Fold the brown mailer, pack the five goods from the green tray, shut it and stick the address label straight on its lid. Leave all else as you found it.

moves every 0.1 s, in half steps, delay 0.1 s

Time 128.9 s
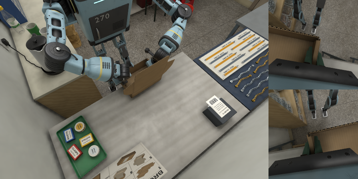C563 R471701368480593530583500555009e416610346 L523701400477591535584500554009e572636447

R496520501
R497524499
R497526499508502505500
R499526498508502505514
hold
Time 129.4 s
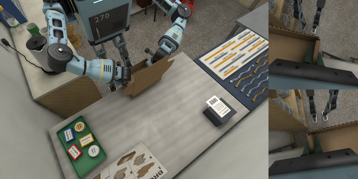C563 R471701369477591535584500555009e418612346 L523701400477591535584500554009e572636447

hold
R496518499508502505487
hold
hold
hold
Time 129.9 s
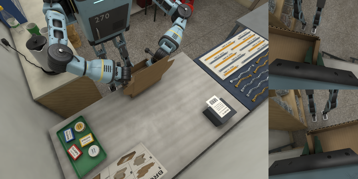C563 R471702369478591534584500555011e417612346 L523701400477591535584500554009e572636447

R505508490511502507495 L509504488
R513500476511502507495e521508505 L519500470
R522498462511502507495 L527500456508500504500
R528502454508500505497 L533504452505498502514
R528504456506500504497 L529506457503498501503
